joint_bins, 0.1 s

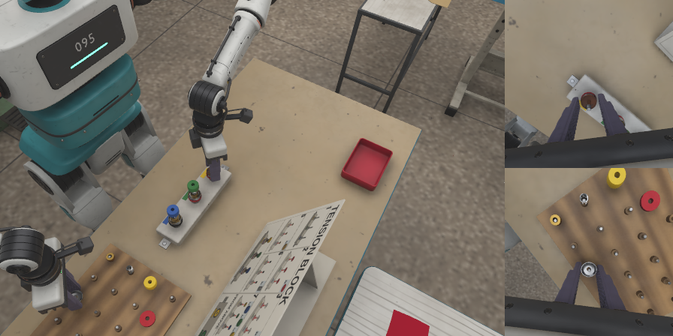R joints 107 77 -126 121 -96 72 -9, 356 -355 19, 0 0 -100, 80 -60 0, 30. L joints 101 23 -111 107 96 -71 134, 405 70 54, 0 0 -100, 80 -60 0, 38. Torso joints 381. Base. Camera 801 -361 915, -30 48 -83, 82 58 3

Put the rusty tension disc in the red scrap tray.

128 128 128 128 128 128 128 44 128 128 128 128 128 128 128 44 128 128 128 128
